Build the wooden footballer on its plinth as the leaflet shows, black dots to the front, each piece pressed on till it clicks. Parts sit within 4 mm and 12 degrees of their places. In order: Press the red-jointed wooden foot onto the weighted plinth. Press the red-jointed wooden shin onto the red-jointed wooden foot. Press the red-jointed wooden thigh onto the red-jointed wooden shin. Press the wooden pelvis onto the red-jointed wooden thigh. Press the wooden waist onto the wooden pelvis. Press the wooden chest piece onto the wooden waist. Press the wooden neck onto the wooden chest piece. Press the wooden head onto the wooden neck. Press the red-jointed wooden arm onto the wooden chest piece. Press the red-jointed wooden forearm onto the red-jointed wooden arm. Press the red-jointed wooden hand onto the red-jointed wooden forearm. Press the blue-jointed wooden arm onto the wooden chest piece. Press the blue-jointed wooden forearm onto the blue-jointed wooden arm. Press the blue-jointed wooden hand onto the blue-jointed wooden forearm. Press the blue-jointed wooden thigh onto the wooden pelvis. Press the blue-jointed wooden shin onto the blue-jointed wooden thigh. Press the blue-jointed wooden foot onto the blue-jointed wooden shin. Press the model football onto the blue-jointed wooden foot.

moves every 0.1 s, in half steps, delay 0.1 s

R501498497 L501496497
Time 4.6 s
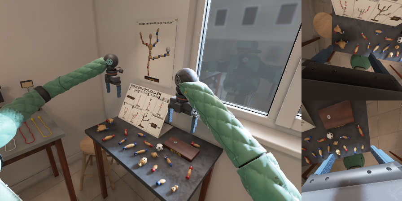C522 R535589397500600498570499429110e575588287 L443589483501600497572497431110e328586472

R499488498502500499500e499488505 L502496496
R497472502506500499500e503462493 L506498494e511496503
R494446506512500497500e503424486 L515502491502498499500e514486503
R492422510517500494500e503398477 L527506486502498499462e519480508
R488402512522498494500e496376474 L544512480502496499500e533472504
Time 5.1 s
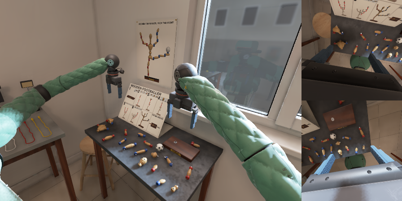C522 R535582398502600504570501429110e576579285 L446590483501600497573497432110e328584472

R485396514525498495500e491396482 L561518477503494498500e544466507
R486394511525500495500e491436496 L577524473503494498500e558464507
R483396510524498493500e490458506 L588528468503494498500e574480514
R483400506522498494500e491464508 L598530465503492498500e589500512
R480404502522498494500 L600526461504492495500e595510511
